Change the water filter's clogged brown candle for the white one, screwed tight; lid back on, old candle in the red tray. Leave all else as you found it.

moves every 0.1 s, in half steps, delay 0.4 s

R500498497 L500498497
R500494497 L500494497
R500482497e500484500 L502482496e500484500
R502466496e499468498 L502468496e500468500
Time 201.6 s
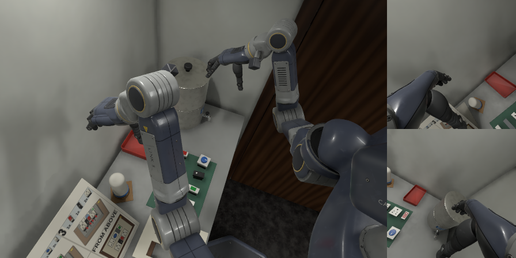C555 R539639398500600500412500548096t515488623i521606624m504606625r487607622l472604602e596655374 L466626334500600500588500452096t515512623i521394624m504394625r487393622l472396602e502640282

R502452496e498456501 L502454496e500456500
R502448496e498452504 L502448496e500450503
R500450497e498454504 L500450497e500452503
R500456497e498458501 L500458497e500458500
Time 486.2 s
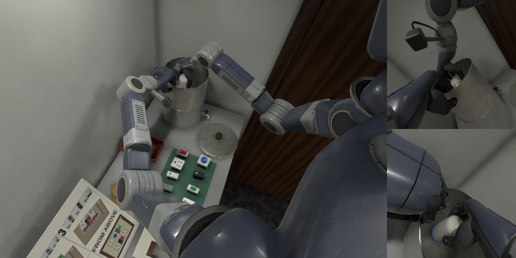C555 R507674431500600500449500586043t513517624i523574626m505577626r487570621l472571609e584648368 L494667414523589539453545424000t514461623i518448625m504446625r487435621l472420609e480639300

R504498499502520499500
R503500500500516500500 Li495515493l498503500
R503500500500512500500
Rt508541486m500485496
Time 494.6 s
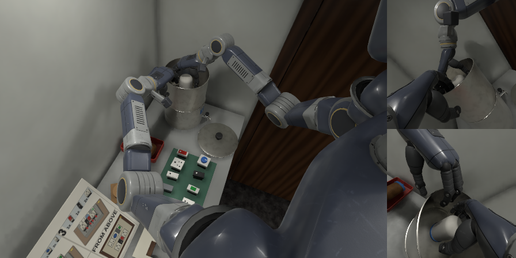C555 R508674430500600499408501540078t515500624i521593625m504593626r487594621l472595607e588645373 L494666414524589540454546424043t515482624i521424625m504424626r488423622l473419609e480640300

R500498497 L490452480e480494490
Re503496508 L483446468
L478452456
L477460447
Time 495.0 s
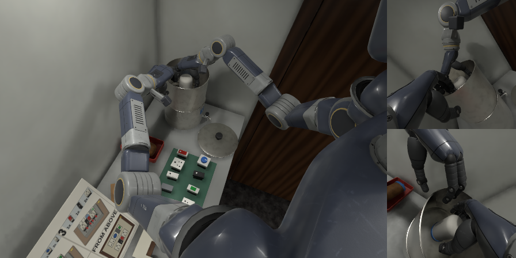C555 R508674429500600500408500540078t515500624i521593625m504593626r487594621l472595607e588646372 L494663413524589540454546424043t515482624i521424625m504424626r488423622l473421609e479639299

L477464444
L478466443
L479466440500498500500
L479468440499496498500
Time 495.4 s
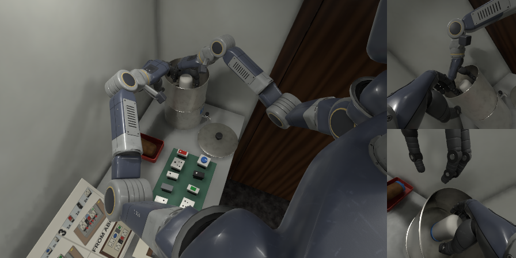C555 R508674430500600500408500540078t515500624i521593625m504593626r487594621l472595607e589646373 L489653406524589540454547424043t515482624i521424625m504424626r488423622l473421609e474640295

L479468440500494497500
L480468439502494499500
L484468437502492499500
L482468435502490499500
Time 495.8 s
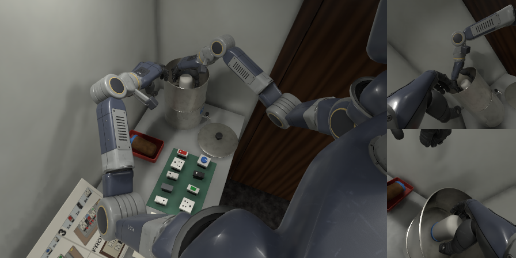C555 R508674429500600500408500540078t515500624i521593625m504593626r487594621l472595607e589646373 L484645394523588540455547424043t515482624i521424625m504424626r488423622l473421609e471643286

L482468435502490499500e498510461
L481470436500488500500
L481474436500488500500
L482474435502488499500
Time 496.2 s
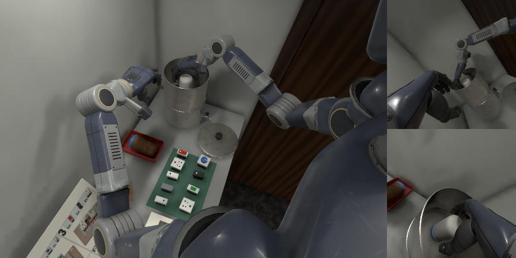C555 R508674429500600500408500540078t515500624i521593625m504593626r487594621l472595607e589646373 L480639381522588543460548422043t515482624i521424625m504424626r488423622l473421609e471647278

L484472437502488499500
L484472437500488500500
L481474436500488500500
L478478436499490498500
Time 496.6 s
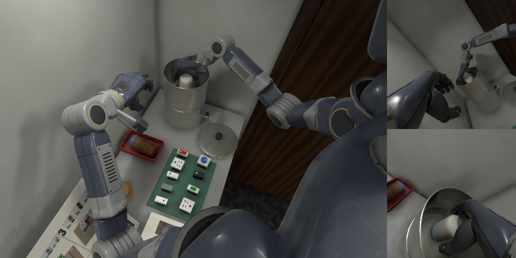C555 R508674429500600500408500540078t515500624i521593625m504593626r487594621l472595607e589645373 L475632367518587546468549419043t515482624i521424625m504424626r488423622l473421609e472650269

L478480436499490498500
L477480434500488500500
L477480434500488500500
L477480434498490501500
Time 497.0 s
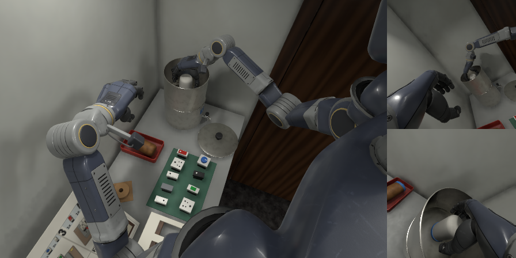C555 R508674429500600500408500540078t515500624i521593625m504593626r487594621l472595607e589645373 L471627353514587548476550417043t515482624i521424625m504424626r488423622l473421609e474653262

L475480436498488501500
L475478436500488500500e493494472
L477478434499488498500
L477480434499488498500
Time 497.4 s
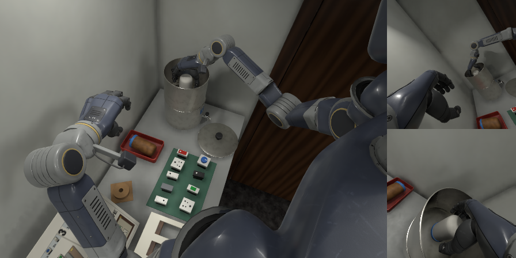C555 R508674429500600500408500540078t515500624i521593625m504593626r487594621l472595607e589645373 L465623339510586549484550415043t515482624i521424625m504424626r488423622l473421609e476655256

L476486437500488500500
L478490446500488500500
L485494458498490501500
L492496473
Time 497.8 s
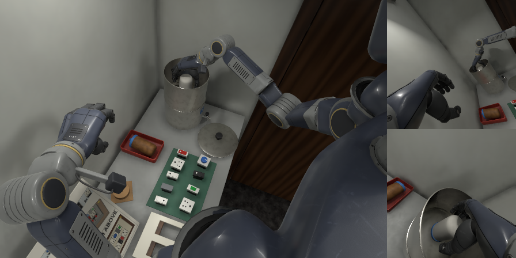C555 R508674429500600500408500540078t515500624i521593625m504593626r487594621l472595607e589645373 L459618325505587550492550414043t515482624i521424625m504424626r488423622l473421609e475654251

L496498488500498500500
hold
hold
hold
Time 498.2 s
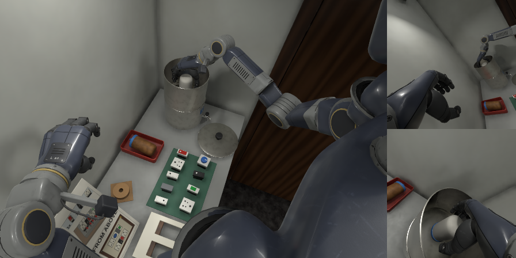C555 R508674429500600500408500540078t515500624i521593625m504593626r487594621l472595607e589645373 L455616315501587550498550413043t515482624i521424625m504424626r488423622l473421609e476654246

hold
hold
R504498499 L503498500
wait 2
L503500498
hold
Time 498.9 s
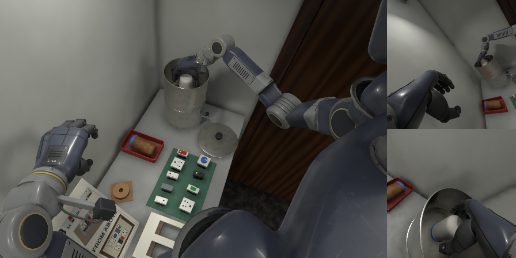C555 R508674429500600500408500540078t515500624i521593625m504593626r487594621l472595607e589645373 L454616314501587550499550413043t515482624i521424625m504424626r488423622l473421609e476654246

Rt500504500i500496500m500496500r500496500l500496501
Rt500505500i500495500r500495500l500496502
Rt500505500i500495500m500496500r500495500l500497501
Rt500505500i500495500m500495500r500495500l500492501
Rt500505500i500495500m500495500r500495500
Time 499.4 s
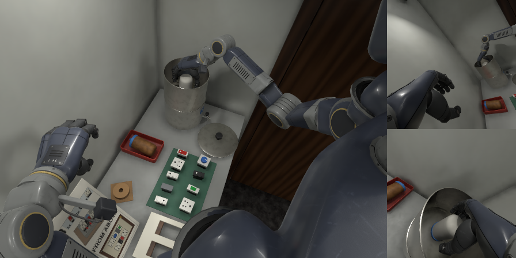C555 R509674429500600500408500540078t515500624i521593625m504593626r487594621l472595607e589645373 L454616314501587550499550413043t515482624i521424625m504424626r488423622l473421609e476654246

Rt500504500i500495500m500495500r500495500l500494500
Rt500504500i500495500m500495500r500495500l500495500
Rt500504500i500495500m500494500r500495500l500495500
Rt500504500i500495500m500494499r500495500l500495500
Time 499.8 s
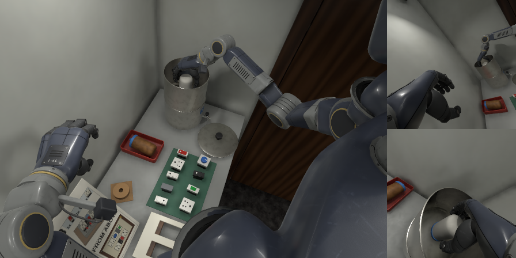C555 R509674429500600500408500540067t515506624i521587625m504588626r487588621l472588609e589645373 L454616314501587550499550413043t515482624i521424625m504424626r488423622l473421609e476654246

Rt500504500i500495500m500494499r500495500l500495500
Rt500504500i501500500m500500499r500495500l500495500
Rt500504500i500501500r500495500l500495500
Rt500504500m500501500r500495500l500495500
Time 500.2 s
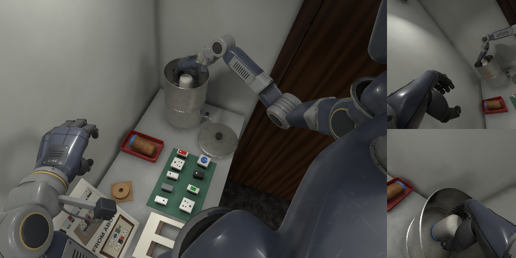C555 R509674429500600500408500540055t515511624i521580625m504581626r487581621l472580609e589645373 L454616314501587550499550413043t515482624i521424625m504424626r488423622l473421609e476654246

Rt501512498i499492499m500495499r500498500l500502500
Rt502526494i500483497m500490498
Rt504537488i500477495m500486497
hold
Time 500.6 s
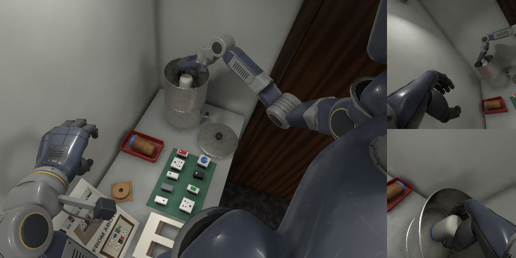C555 R508674429500600500408500540049t515515624i521579625m504580625r487575622l472573609e589645373 L454616314501587550499550413043t515482624i521424625m504424626r488423622l473421609e476654246

Rt503538487i499477495m501485497r500498500l500498500
hold
hold
Rr501495499
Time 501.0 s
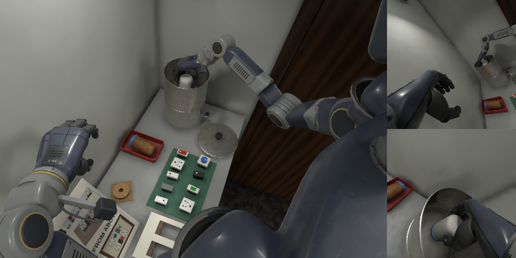C555 R509674429500600500408500540044t515519624i522577625m504579625r487573622l472575609e589645373 L454616314501587550499550413043t515482624i521424625m504424626r488423622l473421609e476654246

hold
R502500499502504499500
R502500499502508499500
R502500499500514500500
R502500499500518500500
R502500499500520500500
R502500499500520500500t507539486r500495499
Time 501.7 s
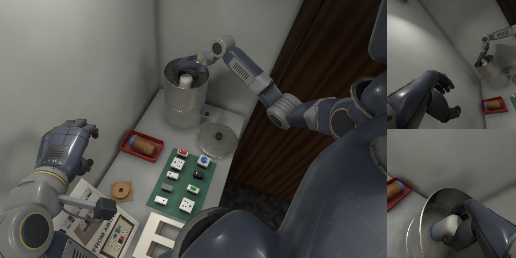C555 R509674429500600501409500542044t515519624i523576625m504579625r488571622l472573609e589645373 L454616314501587550499550413043t515482624i521424625m504424626r488423622l473421609e476654246

R500498500500520500500
R500498500500522500500t510539487i497479495
R502498499500522500500
R503498500500520500500
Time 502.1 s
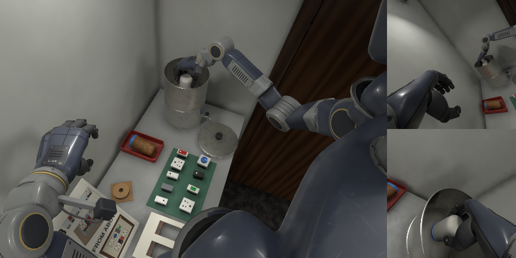C555 R508674429500600500415500553044t511518624i523575625m505579625r488572622l472573609e589647371 L454616314501587550499550413043t515482624i521424625m504424626r488423622l473421609e476654246

R500498500500516500500
R500498500500514500500t510539486
hold
hold
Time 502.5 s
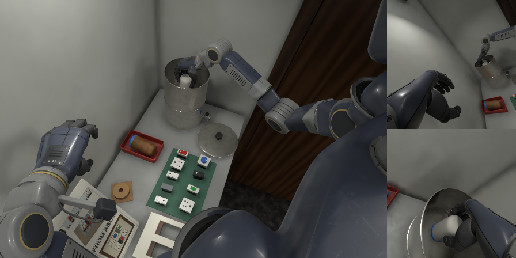C555 R508674429500600500422500563044t512518624i522575626m505579625r487572622l472573609e588648370 L454616314501587550499550413043t515482624i521424625m504424626r488423622l473421609e476654246

hold
hold
hold
Rt504526493i499485497m500491498r500499500
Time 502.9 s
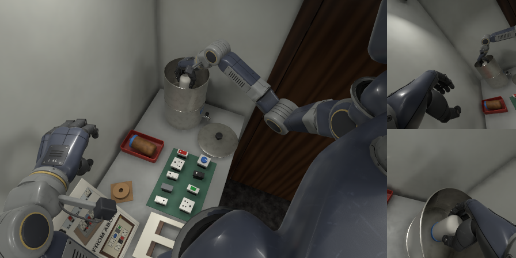C555 R508674430500600500428500570044t515518624i522576626m504578625r487571622l472573609e587648369 L454616314501587550499550413043t515482624i521424625m504424626r488423622l473421609e476654246

Rt500506499i500496499m500498499r500499500
Rt499499500i500501500m500501500r500501500l500501500
Rt499498500i500502500m500502500r500503500l500503500
Rt500497500i500503500m500503500r500504500l500504500
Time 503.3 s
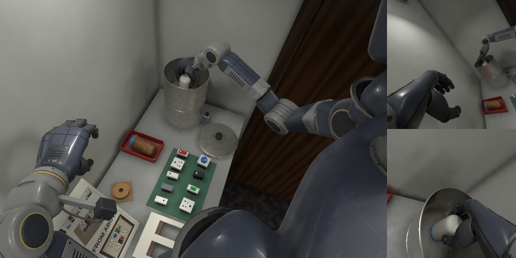C555 R508674430500600500428500570044t517519624i521576626m504578625r487570622l472573609e587648369 L454616314501587550499550413043t515482624i521424625m504424626r488423622l473421609e476654246

Rt500494500i500505500m500505500r500507500l500507500
Rt499487500i499512500m500513500r500514500l500515499
Rt499485500i499514500m500515500r500516500l500517498
Rt499490500i499509500m500508500r500515500
Rm500501500
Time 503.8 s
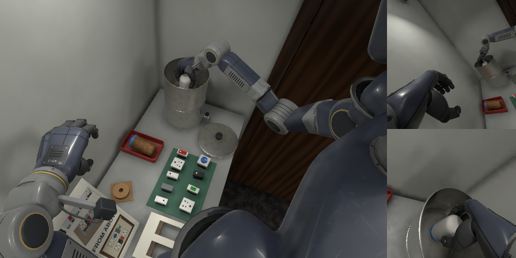C555 R508674430500600500429500570050t516515624i522579626m504581625r487573622l472576609e587648369 L454616314501587550499550413043t515482624i521424625m504424626r488423622l473421609e476654246

hold
hold
R502484499t500504500i500497500m500496500r500496500l501496502
R502468499m500496500
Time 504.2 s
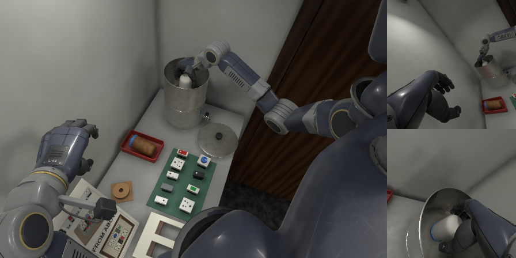C555 R508674430500600500429500570077t515502625i521592626m504595626r487588622l472593608e587648369 L454616314501587550499550413043t515482624i521424625m504424626r488423622l473421609e476654246

R503452498500498500500t500504500m500496500r500496500
R503440498500496500500t500501500i500502500m500500499
R506436498500494500500t500507500i500498500m500498499
R506436495500492500500t500501500i500499500m500499500
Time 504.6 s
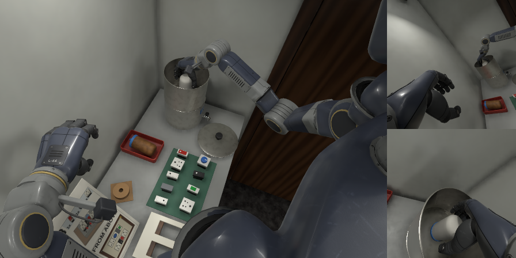C555 R508673430500600500429500570078t515500625i521593626m504593626r487593622l472594608e587648369 L454616314501587550499550413043t515482624i521424625m504424626r488423622l473421609e476654246

R516442488500492500500i500497500
R526450477498490501500t500498500
R537468466498488501500e524504502
R544486458500488500500
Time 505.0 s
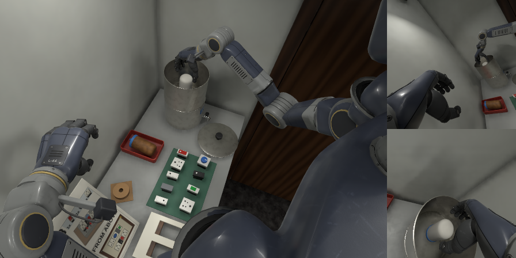C555 R508661429500600500427500568071t515505625i521591626m504590625r487589622l473591609e586644373 L454616314501587550499550413043t515482624i521424625m504424626r488423622l473421609e476654246

R548496455499490498500
R550498453499492498500
R551500455500494500500
R550502456500494500500
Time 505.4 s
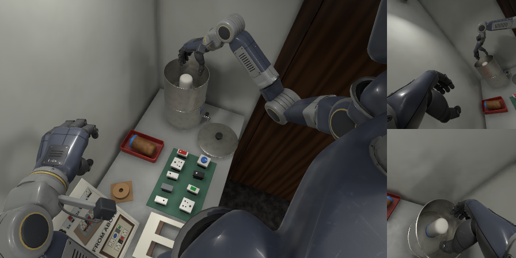C555 R513650425499600500422499562069t515505625i521589626m504589625r487589622l473591609e589643375 L454616314501587550499550413043t515482624i521424625m504424626r488423622l473421609e476654246

R551506458499494498500
R552508459499494498500
R553506461497494500500
R552508462497494500500
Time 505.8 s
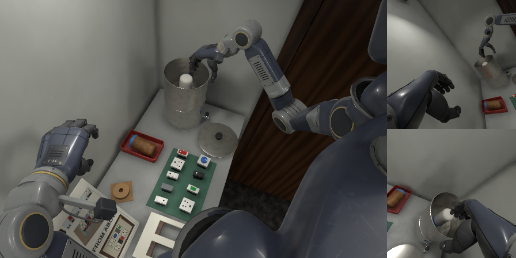C555 R524650415500600501418499557069t515505625i521589626m504589625r487589622l473591609e595649369 L454616314501587550499550413043t515482624i521424625m504424626r488423622l473421609e476654246

R547520466500494500500
R539536469500494500500
R533546471499494498500
R527552473499494498500
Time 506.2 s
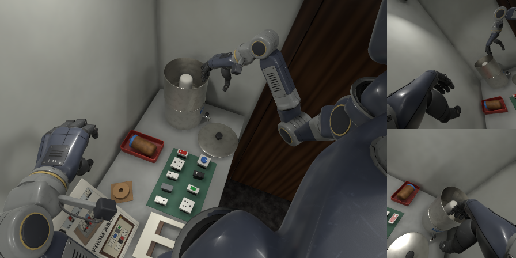C555 R535651406500600500416500554069t515505625i521589626m504589625r487589622l473591609e600655361 L454616314501587550499550413043t515482624i521424625m504424626r488423622l473421609e476654246

R522556480
R520558487500498500500
R515558490
R511560491
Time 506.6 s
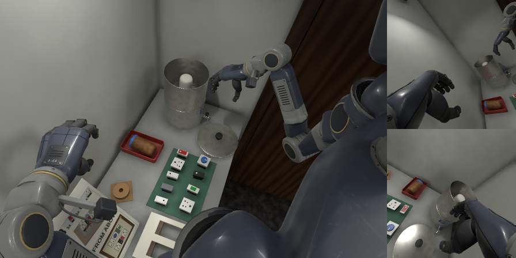C555 R544658399500600500413500550069t515505625i521589626m504589625r487589622l473591609e603661348 L454616314501587550499550413043t515482624i521424625m504424626r488423622l473421609e476654246

R505562496
R502564499
R503566500
R504566499
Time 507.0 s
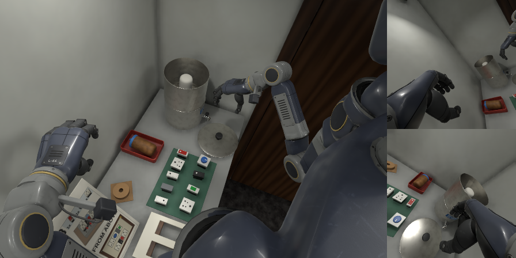C555 R547671396500600500412500548069t515505625i521589626m504589625r487589622l473591609e602665333 L454616314501587550499550413043t515482624i521424625m504424626r488423622l473421609e476654246

R506564498
R505564496
R503564498
R502560496
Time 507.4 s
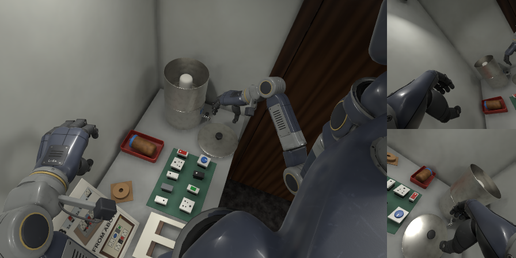C555 R548685396500600499412500548069t515505625i521589626m504589625r487589622l473591609e600666322 L454616314501587550499550413043t515482624i521424625m504424626r488423622l473421609e476654246

R502550496
R502536496
R502518496
hold
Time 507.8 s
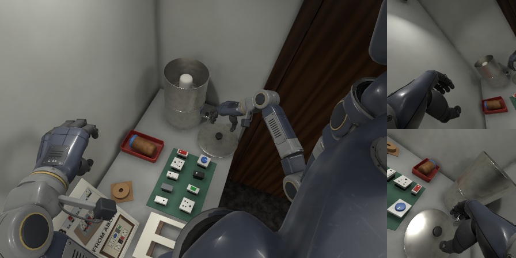C555 R549700396500600499412500548069t515505625i521589626m504589625r487589622l473591609e598666316 L454616314501587550499550413043t515482624i521424625m504424626r488423622l473421609e476654246

hold
hold
R500504500t500504500i500494500m500495500r500496500l500494501
R500510500i500492500
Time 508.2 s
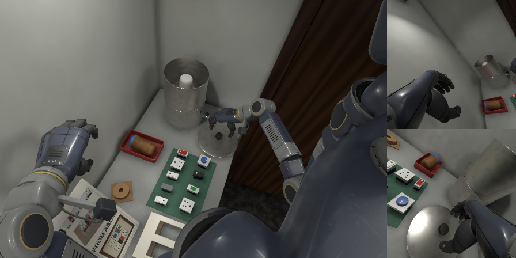C555 R549708395500600499412500548069t515505625i521589626m504589625r487589622l473591609e597666313 L454616314501587550499550413043t515482624i521424625m504424626r488423622l473421609e476654246

R502518499t500504500i500497500m500495500r500496500l500495500
R503524500t500504500i500497500m500495500r500495500l500497500
R503526500t500504500
R501526502502500499500t500501500i500500499m500499500r500497500
R498524501t500507499i500496499m500498499
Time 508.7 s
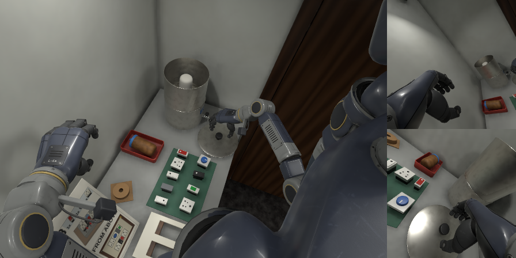C555 R549709395500600500412500548064t515507625i521585626m504586625r487587622l473587609e597666313 L454616314501587550499550413043t515482624i521424625m504424626r488423622l473421609e476654246

R498522501t500502500i500499500m500500499
R500518503t500505500i500497500m500498500
R501514502t500498500i500501500m500501500
Rm500501501
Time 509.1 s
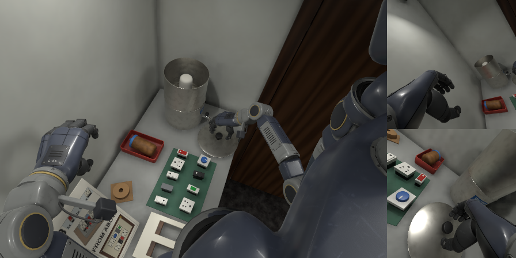C555 R549715395500600500412500548054t515512625i521581626m504581625r487582622l473583609e597666313 L454616314501587550499550413043t515482624i521424625m504424626r488423622l473421609e476654246

hold
hold
hold
Rt500505500i500495500m500494499r500495500l500496500
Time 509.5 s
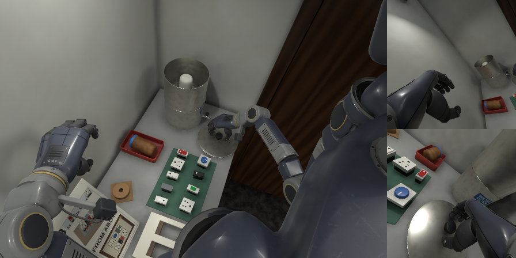C555 R548719396500600500412500548049t515516624i521579625m504579625r487581622l473583610e597666313 L454616314501587550499550413043t515482624i521424625m504424626r488423622l473421609e476654246

hold
Rt500505500i500495500m500495500r500495500
Rt500504500i500495500m500496500r500494500l500497500
Rt500504500m500496500r500494500l500496500
Ri500496500m500495500r500494500
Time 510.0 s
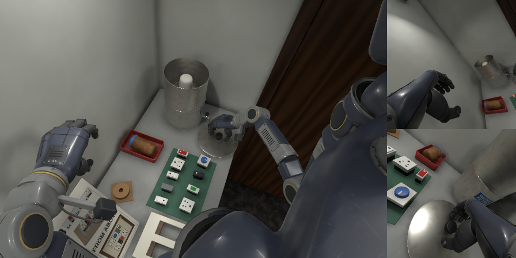C555 R548719396500600500412500548047t515515624i521577625m504578625r487579622l473580610e597666313 L454616314501587550499550413043t515482624i521424625m504424626r488423622l473421609e476654246

Rt500504500i500496500m500495500r500494500l500496500
Rt500504500i500496500m500496500r500494500l500496500
Rt500504500i500496500m500495500r500494500l500496500
Rt500504500i500496500m500495500r500494500l500496500
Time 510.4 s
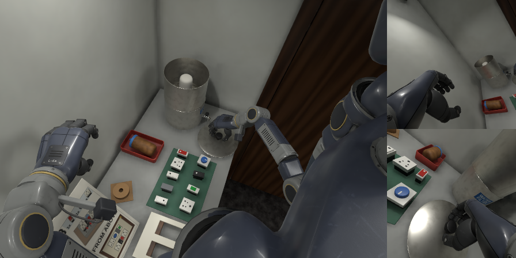C555 R548719396500600500412500548037t515521624i521572625m504572625r487571622l473576609e597666313 L454616314501587550499550413043t515482624i521424625m504424626r488423622l473421609e476654246

Rt500499500i500495500m500501500r500494500l500495500
R502500499t500507498i500497499m500498499r500499500l500493500
Rt502523494i500490497m500494498
Rt503529490i500488495m500492497
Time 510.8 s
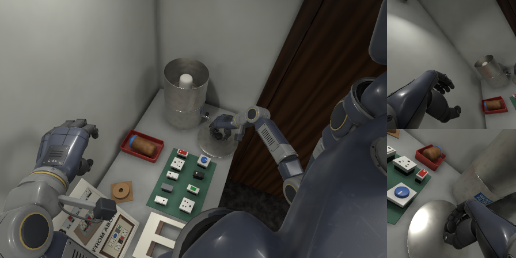C555 R548719396500600500412500548028t515524624i521567625m504567625r487564622l472571610e597666313 L454616314501587550499550413043t515482624i521424625m504424626r488423622l473421609e476654246

Rt503527491i500487496
Rt502526491i499485495m501490497r500499500l500498500
hold
hold
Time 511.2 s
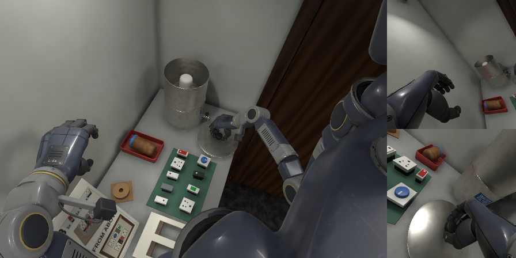C555 R548720396500600500412500548025t515526624i521566625m504566625r487561622l472564610e597666313 L454616314501587550499550413043t515482624i521424625m504424626r488423622l473421609e476654246

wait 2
R500496500
R500492500
R500484500
R502476499
R502460499
R502444499t502527490i499484495m500489495
